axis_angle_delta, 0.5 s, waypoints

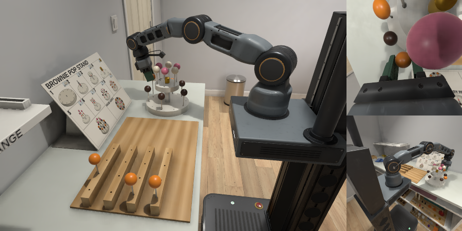R 567 -292 137, -30 -5 -95, -14 99 0, 32. Base. Camera 295 760 539, 13 -85 -50, -99 -14 -1

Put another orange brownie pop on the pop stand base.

position: -0.1 0.4 -0.4; rotation: -0.98 -0.20 0.09 0.7; gripper: 2.9
base: 0.0 0.0 0.0
